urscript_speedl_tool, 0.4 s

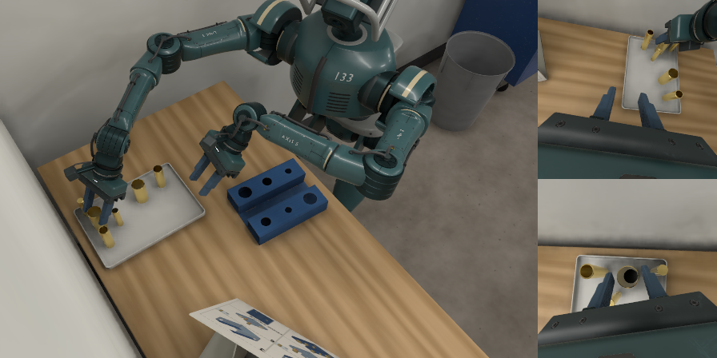R -383 1035 613, -32 86 -39, -78 -1 62, 48. L -123 942 646, -55 76 -35, -52 1 85, 40. Base. Camera 1099, 3 82 58, 100 -4 0

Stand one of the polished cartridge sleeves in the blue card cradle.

speedl(in_tool([0.000, 0.000, 0.000, 0.00, 0.00, 0.00]), a=5) # right
rq_move(192) # right
speedl(in_tool([0.000, 0.000, 0.000, 0.00, 0.00, 0.00]), a=5) # left
rq_move(162) # left
set_base([0.000, 0.000, 0.000])
